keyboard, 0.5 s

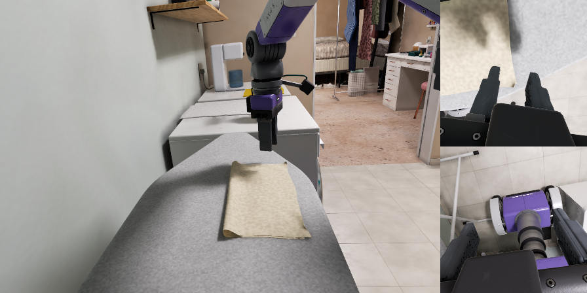R 439 113 513, 0 100 0, 100 0 -10, 94. L 94 246 653, -1 100 0, 43 0 90, 34. Camera 1185, -3 35 94, 100 10 0

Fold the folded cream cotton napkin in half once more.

L> a39 f17 q17
